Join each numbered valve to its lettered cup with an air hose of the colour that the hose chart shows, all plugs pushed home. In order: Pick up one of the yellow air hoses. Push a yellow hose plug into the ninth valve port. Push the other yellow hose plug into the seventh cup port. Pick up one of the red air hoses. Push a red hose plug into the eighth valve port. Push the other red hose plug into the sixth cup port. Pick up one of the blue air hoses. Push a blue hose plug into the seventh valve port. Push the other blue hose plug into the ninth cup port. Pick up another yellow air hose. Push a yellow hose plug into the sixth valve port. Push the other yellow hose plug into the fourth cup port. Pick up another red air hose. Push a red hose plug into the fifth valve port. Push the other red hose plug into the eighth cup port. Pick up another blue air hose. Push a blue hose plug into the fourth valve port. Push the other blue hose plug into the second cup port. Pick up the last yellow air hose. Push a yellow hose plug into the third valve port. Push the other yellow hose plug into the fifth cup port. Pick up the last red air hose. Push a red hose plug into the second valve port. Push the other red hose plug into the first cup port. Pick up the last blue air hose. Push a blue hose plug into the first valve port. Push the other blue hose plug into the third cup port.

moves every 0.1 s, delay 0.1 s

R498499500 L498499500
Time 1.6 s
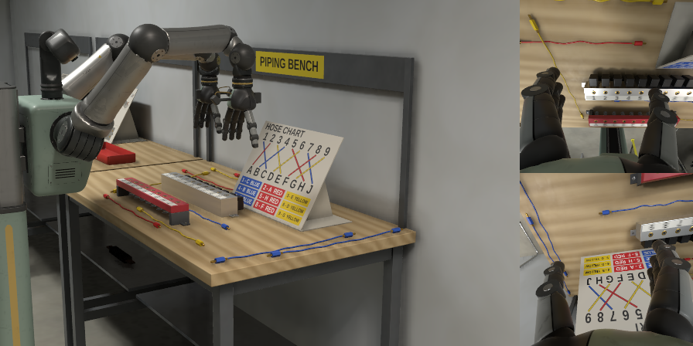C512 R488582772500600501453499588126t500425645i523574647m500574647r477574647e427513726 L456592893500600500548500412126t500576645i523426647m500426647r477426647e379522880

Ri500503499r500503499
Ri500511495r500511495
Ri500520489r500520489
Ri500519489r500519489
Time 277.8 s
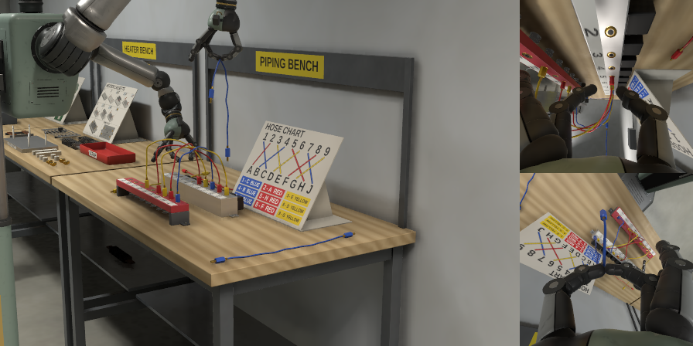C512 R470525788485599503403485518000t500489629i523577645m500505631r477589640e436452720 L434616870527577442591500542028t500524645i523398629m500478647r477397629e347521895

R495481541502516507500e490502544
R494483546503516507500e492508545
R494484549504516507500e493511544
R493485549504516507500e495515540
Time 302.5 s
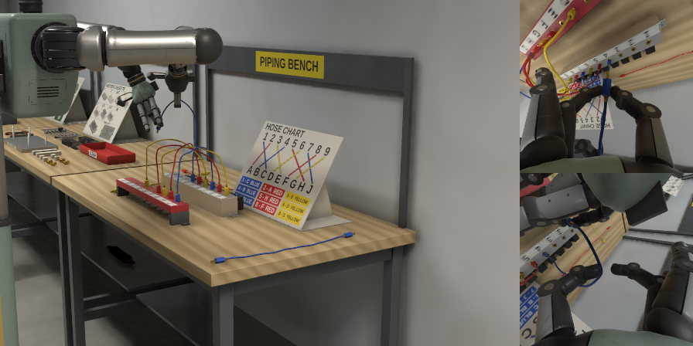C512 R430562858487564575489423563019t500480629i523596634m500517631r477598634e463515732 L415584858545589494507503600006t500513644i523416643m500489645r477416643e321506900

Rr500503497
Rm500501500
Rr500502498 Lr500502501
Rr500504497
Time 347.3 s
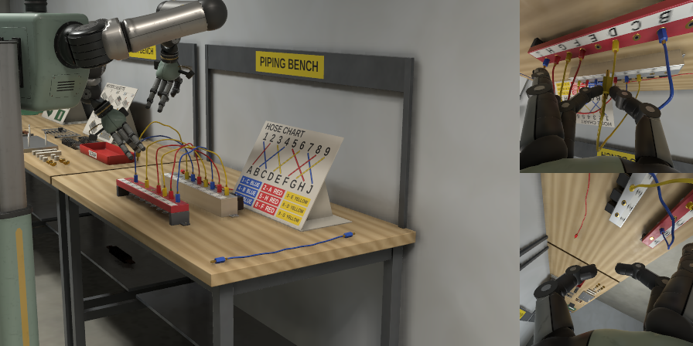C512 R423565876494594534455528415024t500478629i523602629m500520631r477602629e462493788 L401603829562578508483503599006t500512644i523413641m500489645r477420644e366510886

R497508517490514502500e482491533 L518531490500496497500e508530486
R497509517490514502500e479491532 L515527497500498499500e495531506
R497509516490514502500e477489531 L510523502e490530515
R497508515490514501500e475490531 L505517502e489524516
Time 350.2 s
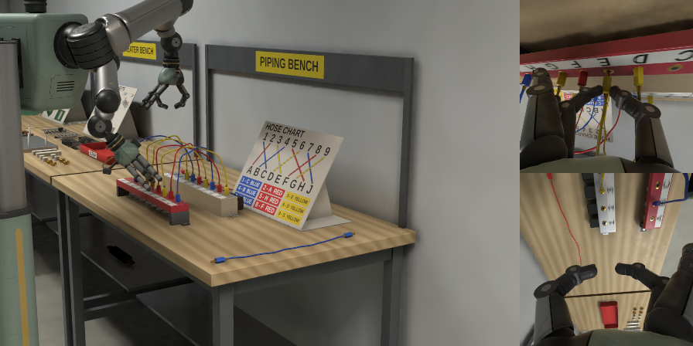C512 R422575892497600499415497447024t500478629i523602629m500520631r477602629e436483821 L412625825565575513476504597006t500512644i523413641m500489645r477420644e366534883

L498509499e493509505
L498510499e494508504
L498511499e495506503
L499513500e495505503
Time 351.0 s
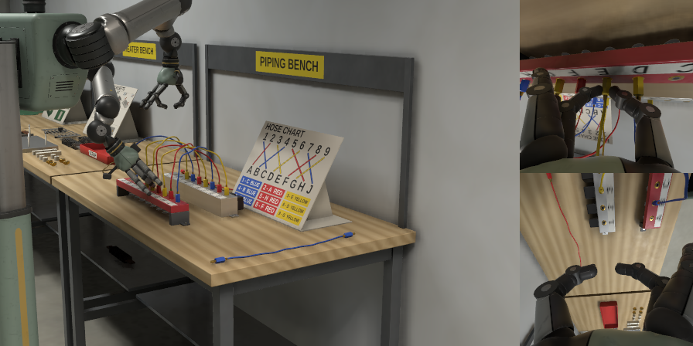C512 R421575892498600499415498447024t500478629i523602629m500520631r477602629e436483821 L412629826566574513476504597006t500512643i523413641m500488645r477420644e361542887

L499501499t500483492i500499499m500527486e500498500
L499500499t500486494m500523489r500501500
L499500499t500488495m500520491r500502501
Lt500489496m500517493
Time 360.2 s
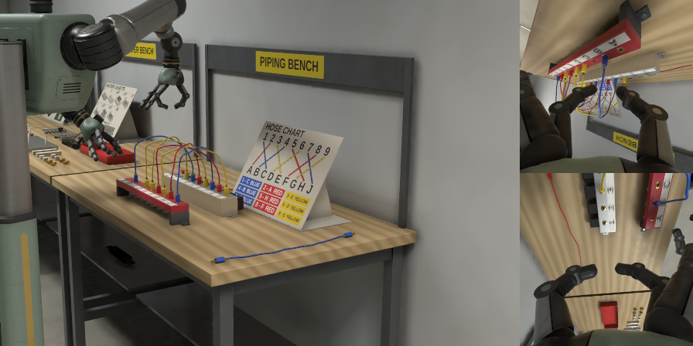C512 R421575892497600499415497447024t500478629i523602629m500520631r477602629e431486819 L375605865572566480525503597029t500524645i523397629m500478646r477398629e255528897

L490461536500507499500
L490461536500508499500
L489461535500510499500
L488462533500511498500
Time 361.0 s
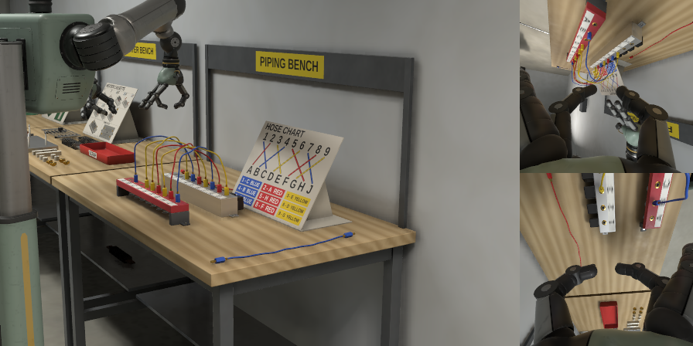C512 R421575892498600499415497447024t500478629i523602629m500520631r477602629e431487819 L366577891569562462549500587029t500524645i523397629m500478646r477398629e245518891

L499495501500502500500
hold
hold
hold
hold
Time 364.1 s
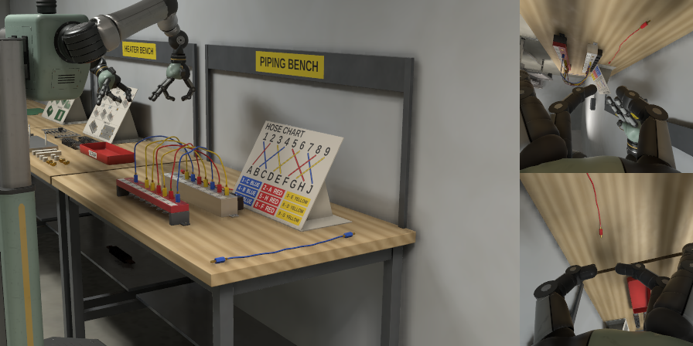C512 R421575956497600499407497463024t500478629i523602629m500520631r477602629e418486881 L366576966560561448566500575029t500524645i523397629m500478646r477398629e248518986

hold
hold
hold
hold
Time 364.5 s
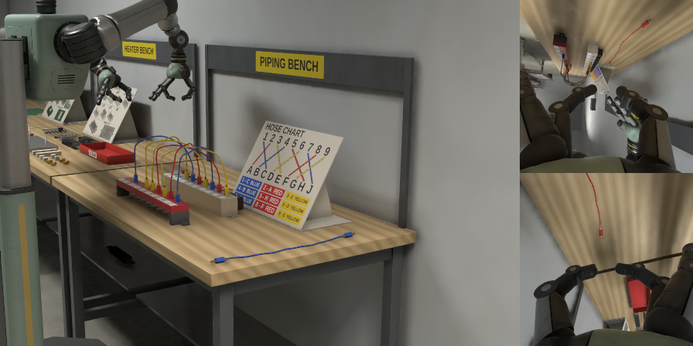C512 R421575955497600500407498463024t500478629i523602629m500520631r477602629e417486881 L366575964560562448566500575029t500524645i523397629m500478646r477398629e249518986

hold
hold
hold
R501504496
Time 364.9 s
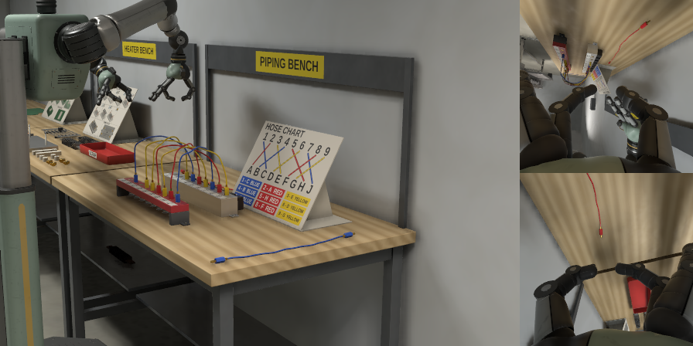C512 R421575956497600499407497463024t500478629i523602629m500520631r477602629e417487882 L366576965560561448566500575029t500524645i523397629m500478646r477398629e248518986

R503511495500499500500
R508520492500498500500
R511528489500497500500
R514536485500497500500
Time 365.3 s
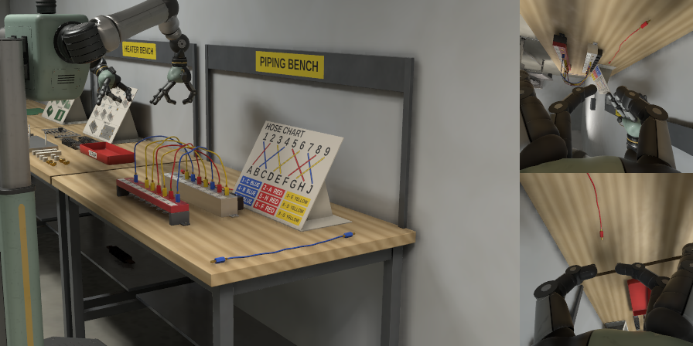C512 R422580954497600499408497461024t500478629i523602629m500520631r477602629e419489881 L366576965560561448566500575029t500524645i523397629m500478646r477398629e249518986

R516541483500496500500 L500499498
R516542483501496500500
R516542484501496500500
R516542484500496500500
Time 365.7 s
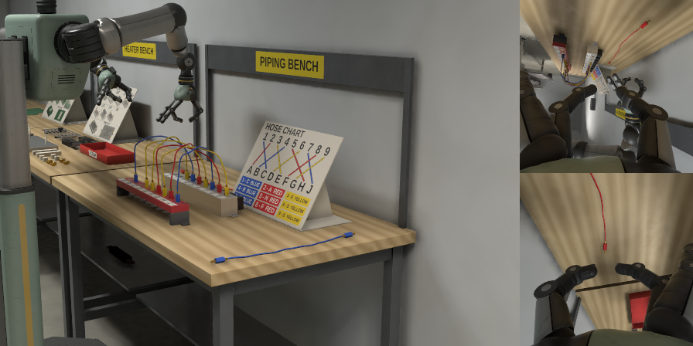C512 R429598948497600499410497456024t500478629i523602629m500520631r477602629e426498878 L366576965560561448566500575029t500524645i523397629m500478646r477398629e248518986

R516542484500496499500
R516542484500496499500
R516541484501497500500
R515537486501497500500
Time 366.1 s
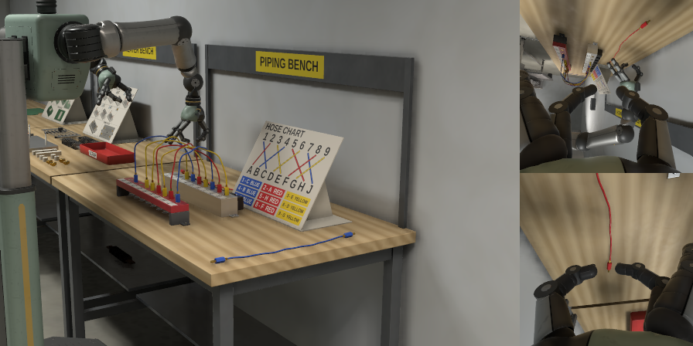C512 R437619941498600499413497450024t500478629i523602629m500520631r477602629e431512875 L366576965560561448566500576029t500524645i523397629m500478646r477398629e248518986

R513532487500497500500e502527499
R509521491500498499500e500521498
R505513493e501515499
R502506496501499500500
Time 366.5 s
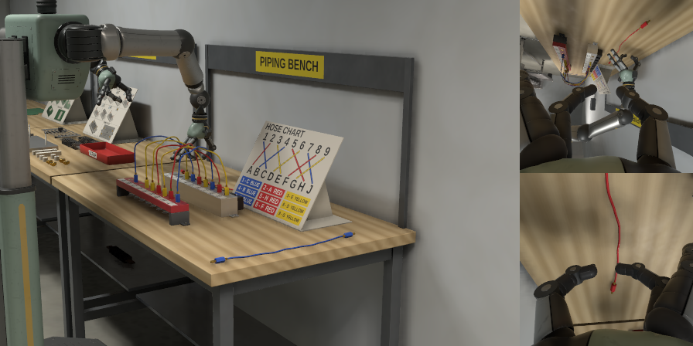C512 R442631937498600499415497447024t500478629i523602629m500520631r477602629e432519874 L366576965560561448566500575029t500524645i523397629m500478646r477398629e248518986

hold
R499499498500500500500
hold
hold
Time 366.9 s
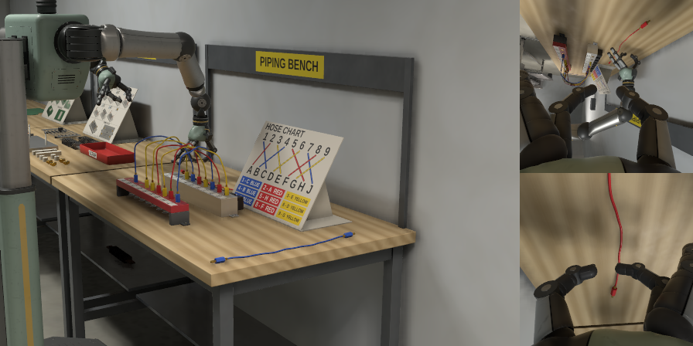C512 R443633937498600499416498446024t500478629i523602629m500520631r477602629e432521874 L366576965560561448566500575029t500524645i523397629m500478646r477398629e248518986

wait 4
R500499498
hold
hold
R500499498
hold
Rt500502500m500498500
R498503496t500503499i500499501m500497499r500499501
R495509493t500502500i500501500m500499500r500501500
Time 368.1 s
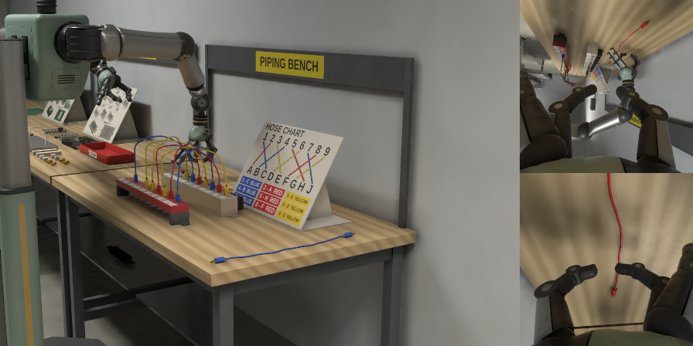C512 R443633936498600499416498447021t500479629i523602629m500518631r477602629e433521873 L366576965560561448566500575029t500524645i523397629m500478646r477398629e248518986

R492517489t500502499i500500501m500498499r500499501
R490522487t500500501i500500499m500500501r500500499
R490525487t500500501i500499500
R491524489i500501499m500501500r500503497e500524497
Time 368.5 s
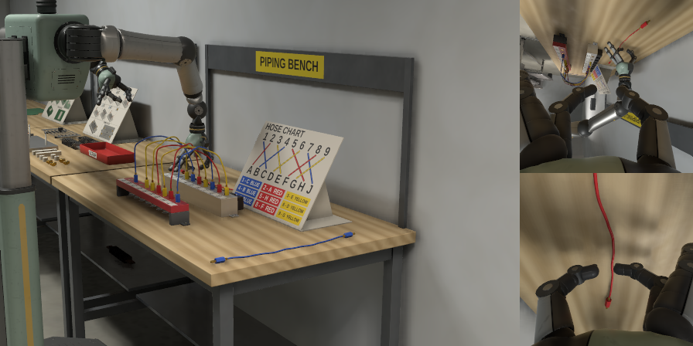C512 R440641932498600499416498447020t500480629i523601630m500518631r477600631e434524872 L366576965560561448566500575029t500524645i523397629m500478646r477398629e248518986

R494519493
R498513495t500502500m500498500r500503497
R500507498t500505499m500495500
R499504498t500505499
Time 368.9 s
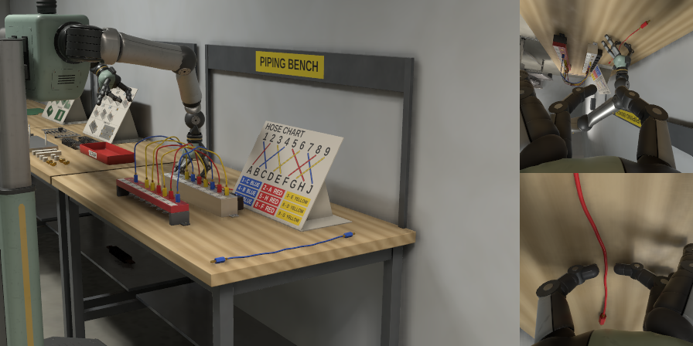C512 R438648930498600499415498447017t500482629i523603629m500516631r477599632e434532870 L366576965560561448566500575029t500524645i523397629m500478646r477398629e248518986

Rt500504500m500495500
Rm500495500
R499503498t500502501m500495500
Rt500503501m500495501
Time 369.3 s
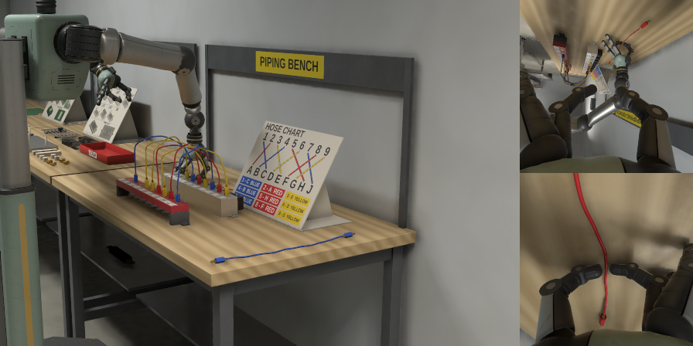C512 R438649930498600499415498447008t500485628i523603629m500511630r477599633e433532870 L366576965560561448566500575029t500524645i523397629m500478646r477398629e248518986

Rt500503501m500496501
Rt500503501m500496501
Rt500503501m500495501
Rt500503501
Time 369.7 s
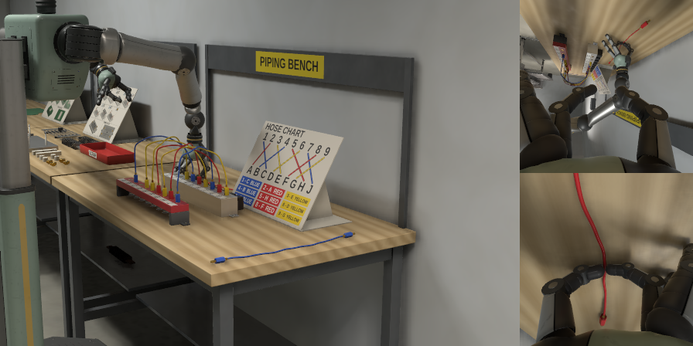C512 R438649930498600499415498447000t500488628i523603629m500506630r477599633e433532870 L366576965560561448566500575029t500524645i523397629m500478646r477398629e248518986

Rt500504500m500495500
Rt500502500m500495500
R499501498t500501499i500499501m500496498
R499497498t500504498i500495505m500493496r500501500
R500488498i500494505r500496503
R500476498i500494505r500494505
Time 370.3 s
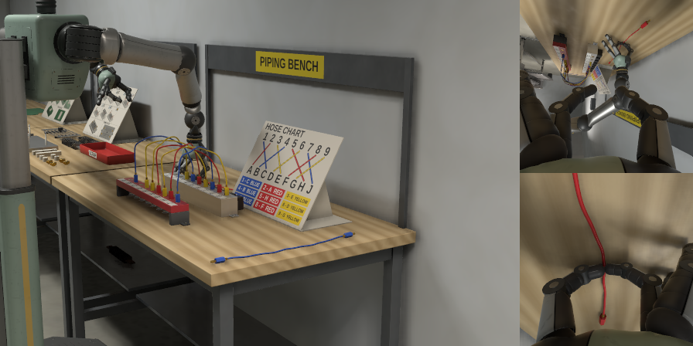C512 R438648930498600499416498447000t500489629i523602630m500505631r477598633e434532870 L366576965560561448566500575029t500524645i523397629m500478646r477398629e249518986

R498465501i500494505r500494505
R495460506i500494505r500493505
R491463516500500499500i500493505r500496503
R487468526501500499500r500498502
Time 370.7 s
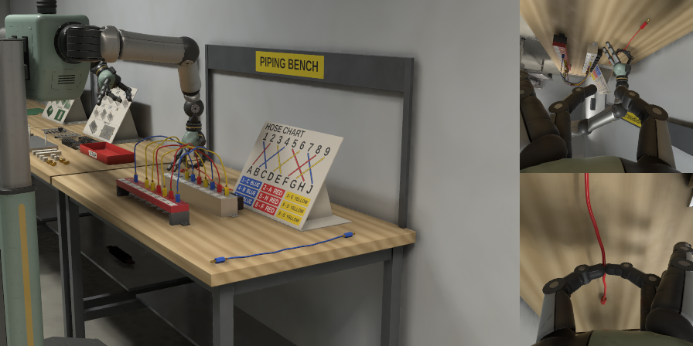C512 R437635931498600499416498446000t500489629i523594636m500505631r477592638e436523869 L366576965560561448566500575029t500524645i523397629m500478646r477398629e248518986

R481475535501500499500
R479481541501500498500i500496502
R478483542501500498500i500496502r500498501
R480483538501500498500i500495503m500493495r500497502
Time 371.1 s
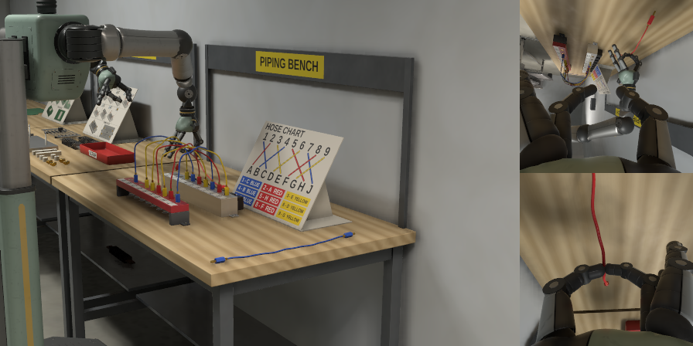C512 R430624946500600501416501446000t500489629i523588640m500505631r477589640e428519879 L366576965560561448566500575029t500524645i523397629m500478646r477398629e248518986

R486482525502500497500i500495503r500497502
R495482507502500497500
R506481485502500498500i500498501r500499500
R514480469502500498500e531479472
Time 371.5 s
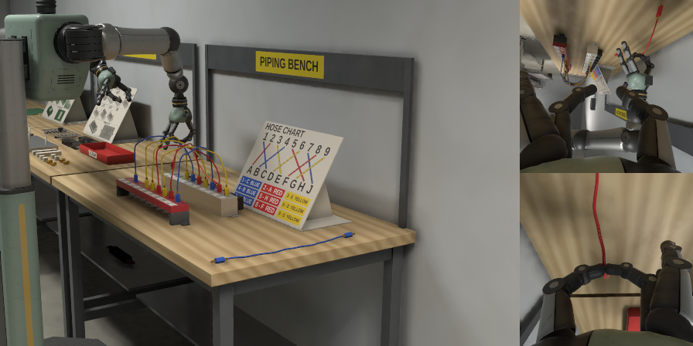C512 R424617958504600502416505447000t500489629i523582644m500505631r477586642e419516887 L366576965560561448566500576029t500524645i523397629m500478646r477398629e248518986

R519478460503500497500r500499500e534475464
R519476457503500496500i500499500r500497502
R518472457502499496500r500496502
R517470460502499496500i500499500
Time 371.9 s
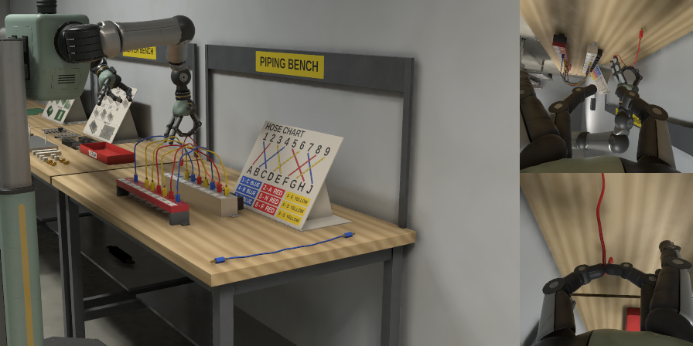C512 R431607943509599506416511447000t500489629i523581644m500505631r477584642e434506871 L366576965559561448566500575029t500524645i523397629m500478646r477398629e249518986

R517469460503498496500i500498501r500499500
R517470459503496496500i500497501r500498501
R518473456503494495500m500493496r500498501
R518476453503493495500r500497501e512482447
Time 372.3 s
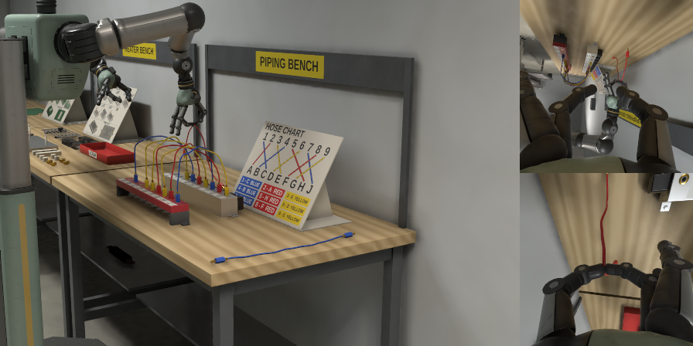C512 R440593923516598512420520444000t500489629i523578645m500505631r477580644e445494845 L366576965560561448566500575029t500524645i523397629m500478646r477398629e248518986

R518479452503492496500e509486445
R518480453503492496500e506491442
R516483457504492496500
R513486464504492495500
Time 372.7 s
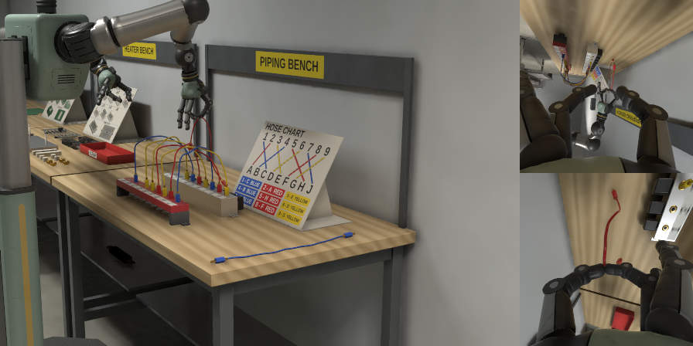C512 R448584903521596520429529436000t500489629i523577645m500505631r477578645e448490818 L366576965560561448566500575029t500524645i523397629m500478646r477398629e248518986

R509490474503493496500
R506494483501496498500
R503497492500498499500
R500499498
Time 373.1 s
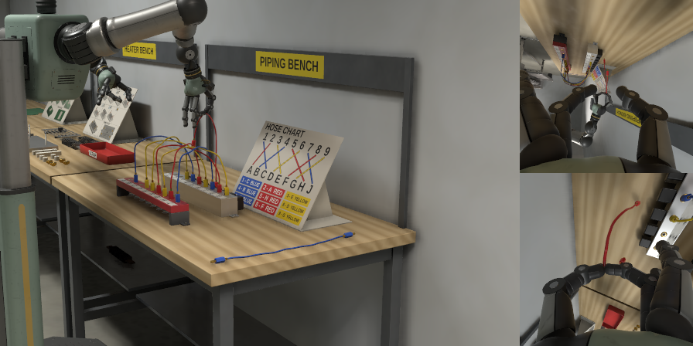C512 R452580894523594525436534431000t500489629i523577645m500505631r477578645e448491807 L366576965560561448566500575029t500524645i523397629m500478646r477398629e248518986

hold
hold
R499499498
hold
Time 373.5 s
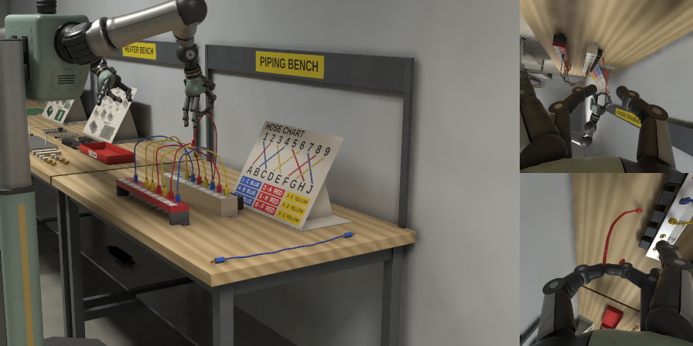C512 R452580894523594525436534431000t500489629i523577645m500505631r477578645e448491806 L366576965560561448566500575029t500524645i523397629m500478646r477398629e248518986

hold
hold
hold
hold
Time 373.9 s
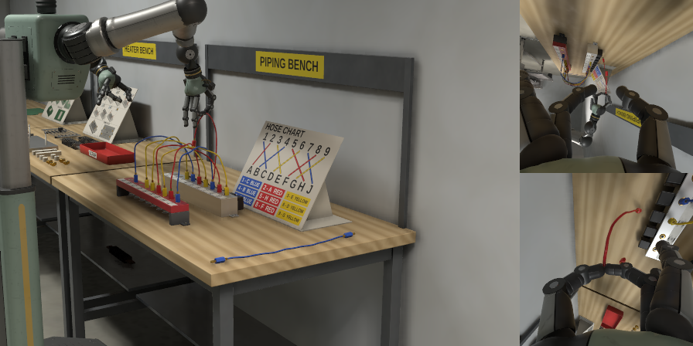C512 R452580894523594525436534431000t500489629i523577645m500505631r477578645e448491806 L366576965560561448566500575029t500524645i523397629m500478646r477398629e248518986

hold
hold
hold
hold
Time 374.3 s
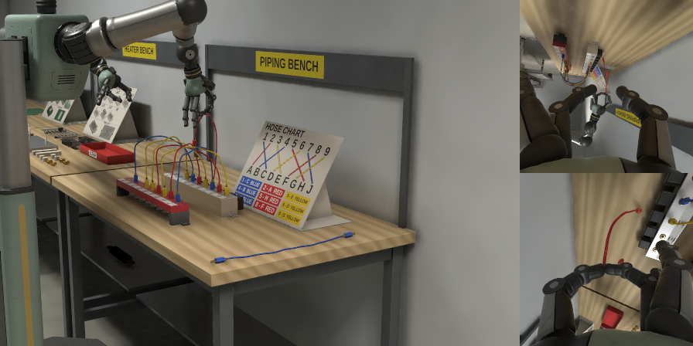C512 R452580894523594525436534431000t500489629i523577645m500505631r477578645e448491806 L366576965560561448566500575029t500524645i523397629m500478646r477398629e248518986

hold
hold
hold
hold
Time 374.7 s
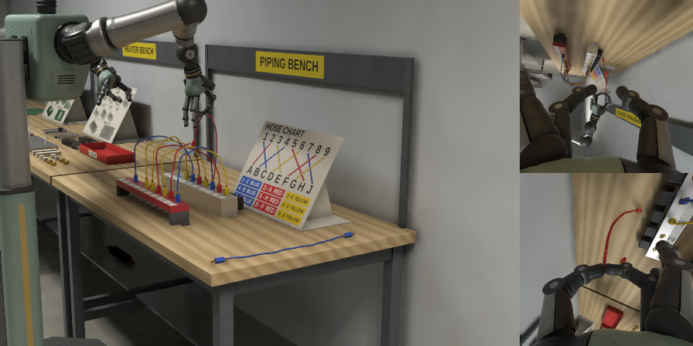C512 R452580894523594525436534431000t500489629i523577645m500505631r477578645e448491806 L366576965560561448566500575029t500524645i523397629m500478646r477398629e248518986

hold
hold
hold
hold
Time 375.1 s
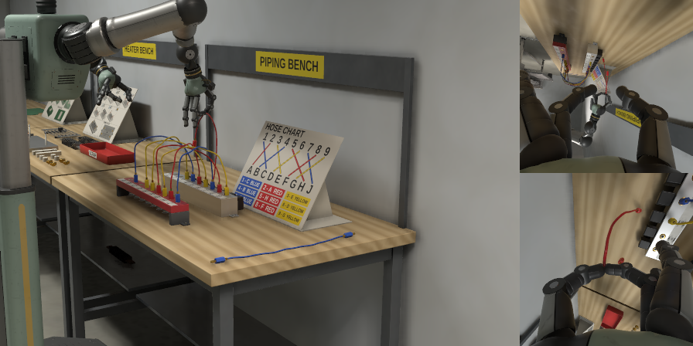C512 R452580894523594525436534431000t500489629i523577645m500505631r477578645e448491806 L366576965560561448566500575029t500524645i523397629m500478646r477398629e248518986

hold
hold
hold
hold
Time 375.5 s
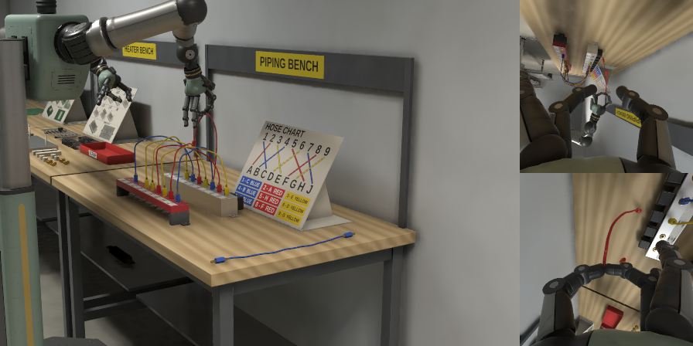C512 R452580894523594525436534431000t500489629i523577645m500505631r477578645e448491806 L366576965560561448566500575029t500524645i523397629m500478646r477398629e248518986

hold
hold
hold
hold
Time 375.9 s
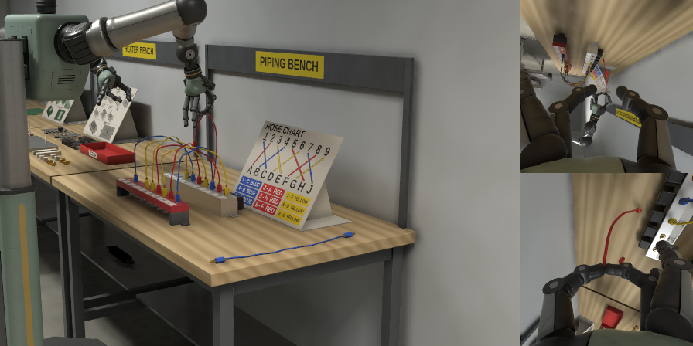C512 R452580894523594525436534431000t500489629i523577645m500505631r477578645e448491806 L366576965560561448566500575029t500524645i523397629m500478646r477398629e248518986

hold
hold
hold
hold
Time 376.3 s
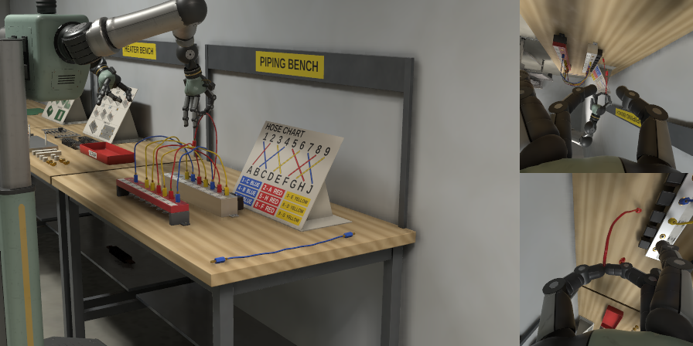C512 R452580894523594525436534431000t500489629i523577645m500505631r477578645e448491806 L366576965560561448566500575029t500524645i523397629m500478646r477398629e248518986

hold
hold
hold
hold
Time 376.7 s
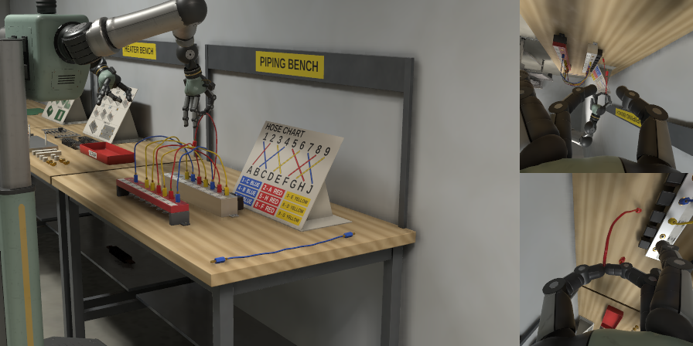C512 R452580894523594525436534431000t500489629i523577645m500505631r477578645e448491806 L366576965560561448566500575029t500524645i523397629m500478646r477398629e248518986

hold
hold
hold
hold
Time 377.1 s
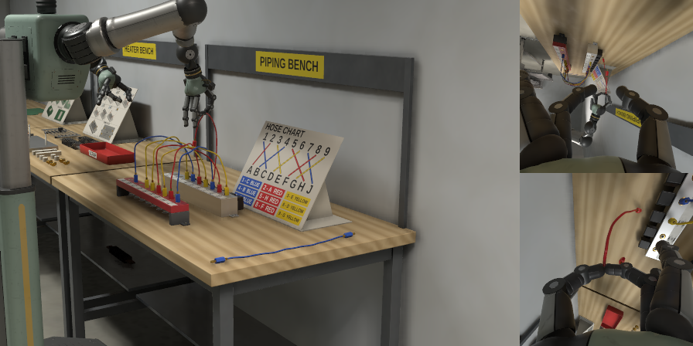C512 R452580894523594525436534431000t500489629i523577645m500505631r477578645e448491806 L366576965560561448566500575029t500524645i523397629m500478646r477398629e248518986

hold
hold
hold
R500499500 B499500499
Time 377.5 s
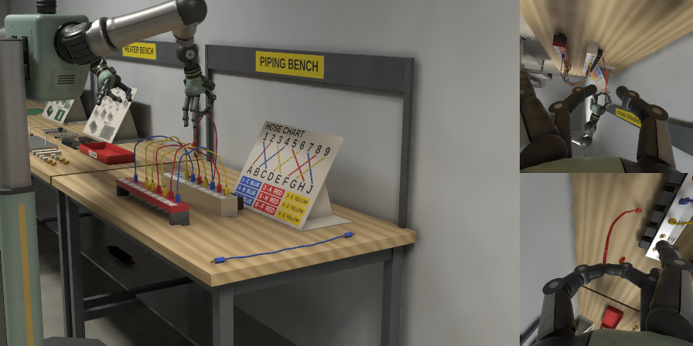C512 R452580894523594525436534431000t500489629i523577645m500505631r477578645e448491806 L366576965560561448566500575029t500524645i523397629m500478646r477398629e248518986

R502499503 B497500498
R503499506500499500500 B495500496
R503499509500498500500 B492501494
R504499512 B490501492
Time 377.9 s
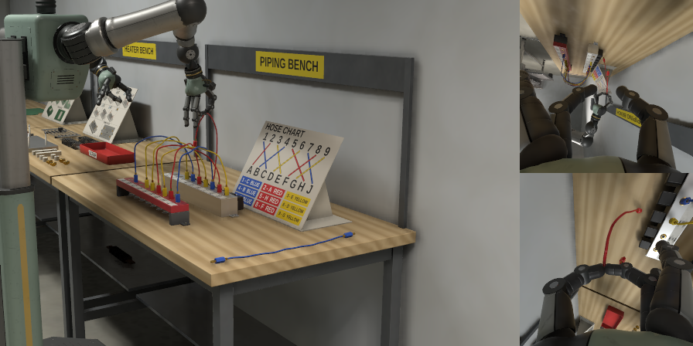C512 R452580894523594525436534431000t500489629i523577645m500505631r477578645e447491806 L366576964559561448566500575029t500524645i523397629m500478646r477398629e248518986

R505499514501498500500 B488501490
R507499516501498500500 B487501489
R508499517500498500500 B486501488
R508499519500497500500e501498520 B486501488
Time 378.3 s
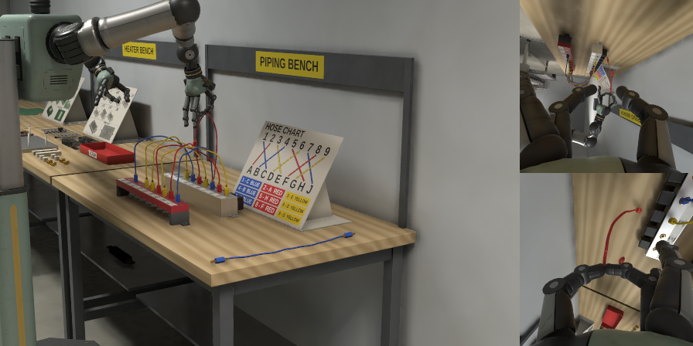C512 R452580894523594525436534431000t500489629i523577645m500505631r477578645e440491805 L365576959558561446568500573029t500524645i523397629m500478646r477398629e248518985

R509500520e500496521 B485501487
R508500519501498499500e500499520 B485501488
R508499519501497499500 B485501488
R507498517 B486501488
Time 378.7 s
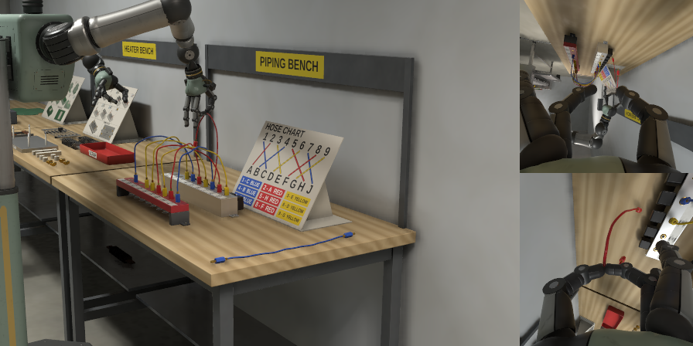C512 R452581894523594525436534431000t500489629i523577645m500505631r477578645e435490805 L364576954556561444571500571029t500524645i523397629m500478646r477398629e248518984

R507499516500498500500 B487501489
R506500514500498500500 B489500491
R506500512 B490500492
R505499508500499500500 B492500494
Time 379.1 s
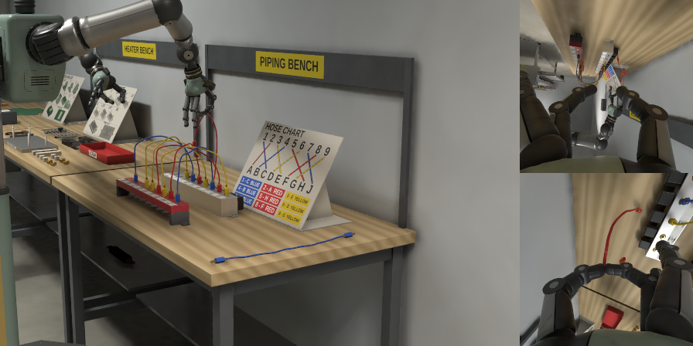C512 R452580894523594525436534431000t500489629i523577645m500505631r477578645e429490805 L362576949554561442573500568029t500524645i523397629m500478646r477398629e247518982

R502499505 B495501495
R500499502 B497501497
hold
R500499499
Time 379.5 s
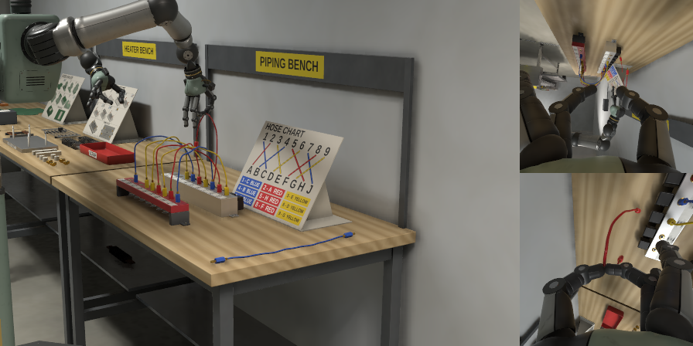C512 R452580893523594525436534431000t500489629i523577645m500505631r477578645e426491805 L361576947553561441574500567029t500524645i523397629m500478646r477398629e247518982

hold
R500499498
hold
hold
